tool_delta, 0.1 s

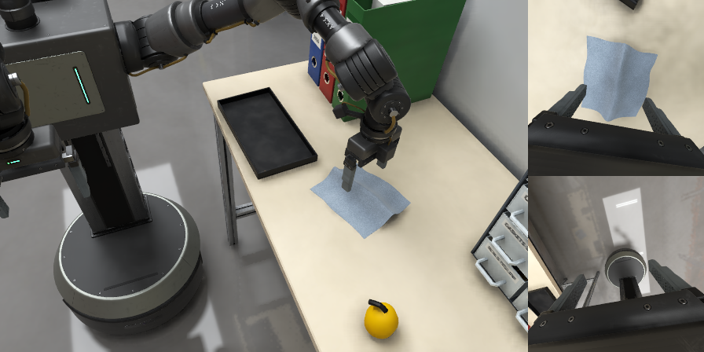R -342 519 414, 0 100 0, -94 0 -34, 110. L 221 691 621, 0 100 0, 79 0 61, 100. Camera 769, 0 75 66, 100 0 0

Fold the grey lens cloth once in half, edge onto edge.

R500500500 L499500536500500500500
